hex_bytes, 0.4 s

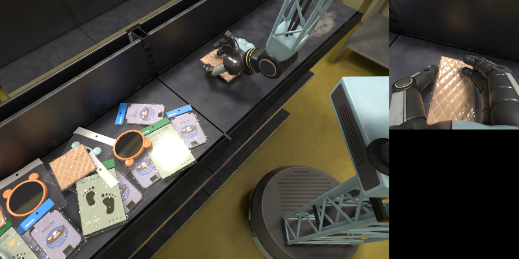R 66 623 662, -54 57 62, 65 -19 73, 52, tips 0 -48 175, 30 27 176, 0 27 176, -30 61 178. Camera 670, -2 87 50, 100 2 0

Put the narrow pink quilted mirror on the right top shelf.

7D67F58237F87FD7F5C04800800800800800800800800800800800800
